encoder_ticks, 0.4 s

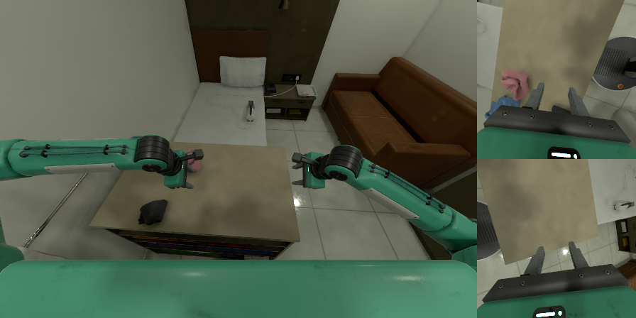R joints 30 56 -40 136 51 -83 -26, 472 -218 1068, 42 24 -88, 91 -10 40, 50. L joints 86 56 -99 136 66 -71 -4, 449 175 1080, 26 -17 -95, -96 -6 -26, 50. Torso joints 784. Base. Head 0 50. Camera 132 0 1571, 64 0 -77, 0 -100 0
2389,2684,1598,3599,2626,1103,1750,50,3032,2680,924,3591,2797,1235,2001,50,784,0,0,2048,2048,2616

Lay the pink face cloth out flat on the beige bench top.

2397,2682,1601,3601,2633,1095,1752,50,3037,2682,929,3592,2806,1231,1999,50,742,0,0,2048,2048,2616
